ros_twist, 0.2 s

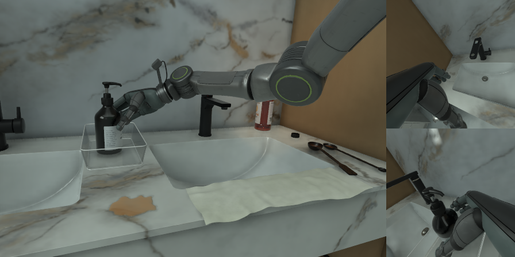R 767 -504 916, 34 71 -61, 90 -43 0, 110, tips 18 -8 148, 25 120 149, 5 120 149, -15 120 145, -33 119 125. L 706 -61 1214, 0 0 -100, -100 0 0, 114, tips 18 13 147, 25 -124 148, 5 -124 149, -15 -125 145, -33 -123 122. Camera 259 51 1085, 39 -89 -25, -91 -41 4

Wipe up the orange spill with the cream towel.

right_twist: {linear: {x: -0.032, y: -0.069, z: 0.060}, angular: {x: 0.00, y: 0.00, z: 0.00}}
right_gripper: {position: 0.110}
right_thumb: {thumb_x: 0.000, thumb_y: 0.000, thumb_z: 0.000}
right_index: {index_x: 0.000, index_y: 0.000, index_z: 0.000}
right_middle: {middle_x: 0.000, middle_y: 0.000, middle_z: 0.000}
right_ring: {ring_x: 0.000, ring_y: 0.000, ring_z: 0.000}
right_little: {little_x: 0.000, little_y: 0.000, little_z: 0.000}
left_twist: {linear: {x: 0.000, y: 0.000, z: 0.000}, angular: {x: 0.00, y: 0.00, z: 0.00}}
left_gripper: {position: 0.114}
left_thumb: {thumb_x: 0.000, thumb_y: 0.000, thumb_z: 0.000}
left_index: {index_x: 0.000, index_y: 0.000, index_z: 0.000}
left_middle: {middle_x: 0.000, middle_y: 0.000, middle_z: 0.000}
left_ring: {ring_x: 0.000, ring_y: 0.000, ring_z: 0.000}
left_little: {little_x: 0.000, little_y: 0.000, little_z: 0.000}
